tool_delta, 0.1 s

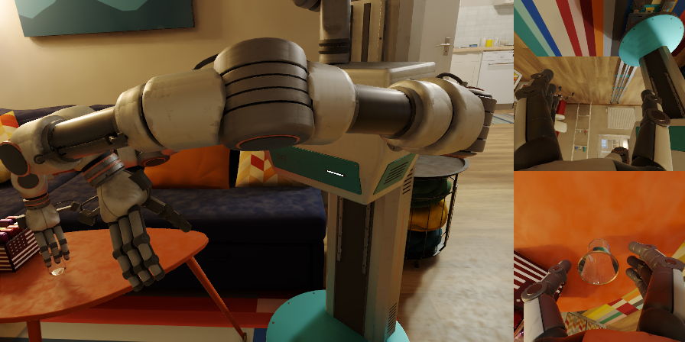R -619 530 836, 0 100 0, 67 0 -74, 85, tips 0 -53 145, 23 50 146, 0 50 146, -23 50 146. L -168 313 488, 52 85 -10, 19 0 98, 126, tips 0 76 145, 23 -74 147, 0 -74 147, -23 -74 147. Base. Camera 1109, -2 35 94, 100 5 0

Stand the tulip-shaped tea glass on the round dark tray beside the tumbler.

R500500519500500500499t500501500i500501500m500501500r500501500 L500500500 B500500500
